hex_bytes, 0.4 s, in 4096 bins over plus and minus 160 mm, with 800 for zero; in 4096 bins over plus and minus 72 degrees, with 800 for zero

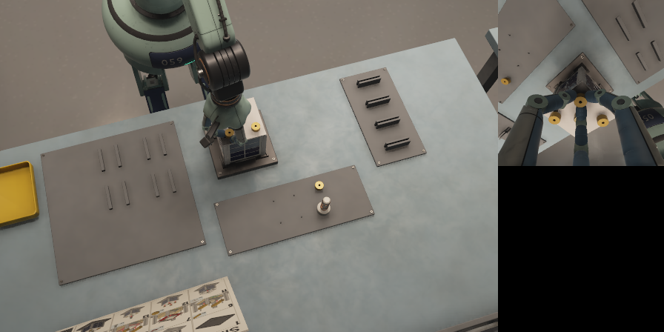R -42 1006 534, 0 100 0, -58 0 82, 16, tips 0 -16 146, 12 9 146, -14 8 146. Base. Camera 1136, 0 91 41, 100 0 0

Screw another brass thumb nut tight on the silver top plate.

7F67F17B97FF7FF53BDE88007E480881C80E8097E980F80A800800800
